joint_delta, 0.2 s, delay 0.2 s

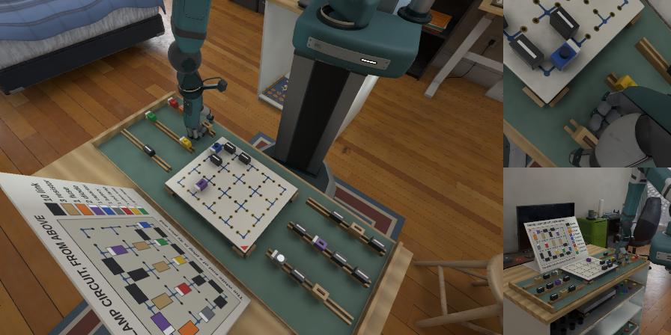R joints 42 50 113 16 -30, 341 -262 42, -59 13 -80, 78 -17 -60, 17, tips 16 38 124, 22 69 99, 5 72 105. Torso joints 716. Base. Camera 785 68 599, -53 -20 -83, -43 90 5

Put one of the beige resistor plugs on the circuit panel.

R503499506494497499t500500500i500500500m500500500 B500500500
